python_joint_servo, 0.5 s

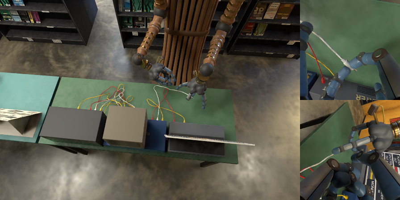R joints 14 -20 3 106 68 -87 -34, 448 -94 950, 30 87 -40, 87 -8 48, 0, tips 0 17 152, 17 0 179, 0 -24 111, -17 0 179. L joints -7 -6 -13 106 4 -87 -16, 522 53 876, 19 -16 -97, -79 56 -25, 5, tips 0 12 162, 116 0 177, 0 -12 161, -115 0 177. Torso joints 586. Base. Camera 1105 -147 2061, -41 -7 -91, -11 99 -3
right.servo_j([0.251, -0.348, 0.053, 1.857, 1.183, -1.513, -0.599])
right.gripper.move(0.000)
right.move_thumb(0.000, 0.017, 0.152)
right.move_index(0.017, 0.000, 0.179)
right.move_middle(0.000, -0.024, 0.111)
right.move_ring(-0.017, 0.000, 0.179)
left.servo_j([-0.117, -0.099, -0.218, 1.853, 0.063, -1.517, -0.282])
left.gripper.move(0.005)
left.move_thumb(0.000, 0.012, 0.162)
left.move_index(0.116, 0.000, 0.177)
left.move_middle(0.000, -0.012, 0.161)
left.move_ring(-0.115, 0.000, 0.177)
torso.move(0.586)
base.move(0.000, 0.000, 0.000)

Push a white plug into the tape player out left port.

right.servo_j([0.227, -0.338, -0.022, 1.808, 1.159, -1.407, -0.601])
right.move_thumb(0.000, 0.019, 0.154)
right.move_middle(0.000, -0.026, 0.113)
left.servo_j([-0.058, -0.215, -0.187, 1.931, 0.216, -1.316, -0.620])
left.gripper.move(0.000)
left.move_thumb(0.000, 0.007, 0.158)
left.move_middle(0.000, -0.003, 0.154)
